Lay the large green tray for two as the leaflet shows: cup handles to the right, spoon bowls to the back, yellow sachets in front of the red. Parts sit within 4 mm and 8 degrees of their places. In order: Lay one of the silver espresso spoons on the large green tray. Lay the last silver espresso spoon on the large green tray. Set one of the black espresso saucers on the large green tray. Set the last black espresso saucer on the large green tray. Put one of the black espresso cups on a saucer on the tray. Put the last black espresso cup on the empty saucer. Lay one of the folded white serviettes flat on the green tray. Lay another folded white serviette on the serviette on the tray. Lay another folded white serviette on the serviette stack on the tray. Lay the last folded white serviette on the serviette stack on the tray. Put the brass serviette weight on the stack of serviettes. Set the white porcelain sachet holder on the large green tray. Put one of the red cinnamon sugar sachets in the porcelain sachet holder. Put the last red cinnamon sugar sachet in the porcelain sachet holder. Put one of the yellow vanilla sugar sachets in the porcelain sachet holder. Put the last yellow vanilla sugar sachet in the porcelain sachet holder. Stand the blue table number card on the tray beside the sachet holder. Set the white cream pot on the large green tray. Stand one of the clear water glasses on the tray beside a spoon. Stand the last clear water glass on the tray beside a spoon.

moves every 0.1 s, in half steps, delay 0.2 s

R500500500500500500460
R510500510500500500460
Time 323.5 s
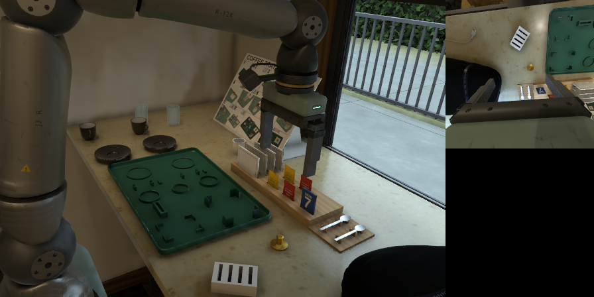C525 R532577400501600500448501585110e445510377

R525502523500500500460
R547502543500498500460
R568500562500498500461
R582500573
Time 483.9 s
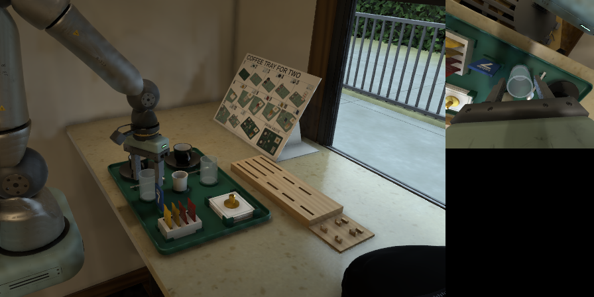C525 R456627462501600499413501549061e397508431

R500426500
R499408501
R500404500
R501414499
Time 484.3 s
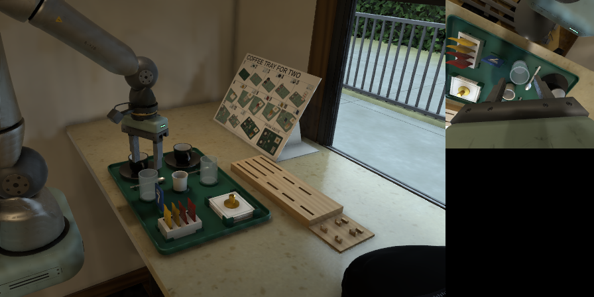C525 R456609462501600499413501549061e385509426

R501432499
R500454500
R500476500
R501492499
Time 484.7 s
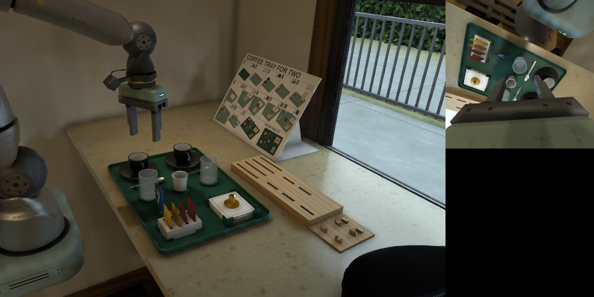C525 R456595462501600499413501549061e379509424

hold
hold
hold
hold
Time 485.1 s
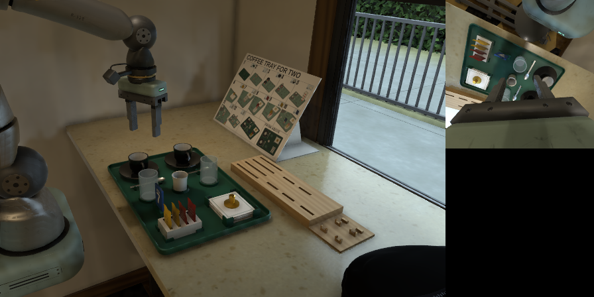C525 R456593462501600499413501549061e378510423

hold
hold
hold
hold
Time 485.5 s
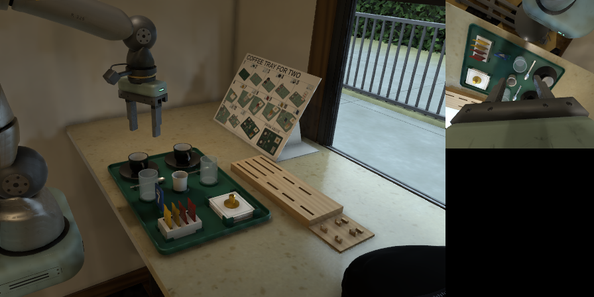C525 R456593462501600499413501549061e378510423

hold
hold
hold
hold
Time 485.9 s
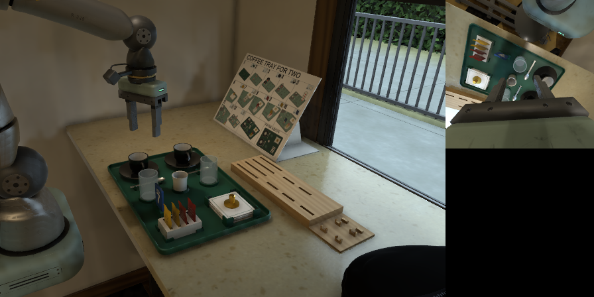C525 R456593462501600499413501549061e378510423

done
